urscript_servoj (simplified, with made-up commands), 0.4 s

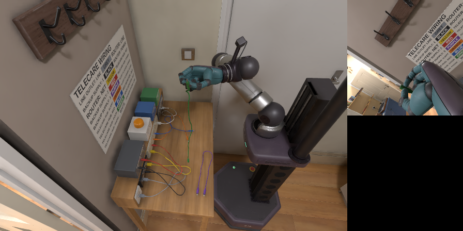R joints 40 66 143 115 58 -76 -29, 441 228 1477, 45 89 1, 89 -45 0, 0, tips 17 36 106, 19 55 109, 7 45 63, -10 43 56, -22 42 51. Torso joints 731. Base. Camera 394 685 1845, 14 -67 -73, -99 -13 -6
servoj([0.7067, 1.1452, 2.4917, 2.0070, 1.0104, -1.3273, -0.5101])
rq_move(255)
set_thumb([0.017, 0.036, 0.106])
set_index([0.019, 0.055, 0.109])
set_middle([0.007, 0.045, 0.063])
set_ring([-0.010, 0.043, 0.056])
set_little([-0.022, 0.042, 0.051])
set_torso([0.731])
set_base([0.000, 0.000, 0.0000])

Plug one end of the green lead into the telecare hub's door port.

rq_move(254)
set_thumb([0.017, 0.042, 0.104])
set_index([0.019, 0.049, 0.105])
set_ring([-0.010, 0.043, 0.055])
set_little([-0.021, 0.041, 0.051])
set_base([0.000, 0.000, -0.0001])
